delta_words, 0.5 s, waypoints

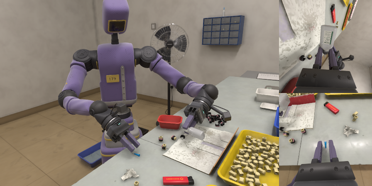R -34 355 556, 68 54 -49, -59 0 -81, 18. L 149 322 600, -60 50 -62, -37 -87 -33, 16. Camera 1139, -1 30 95, 100 4 0

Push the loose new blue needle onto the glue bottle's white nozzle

R right 8 down 17 near 2 tipaway 0 close 3 L right 0 close 16
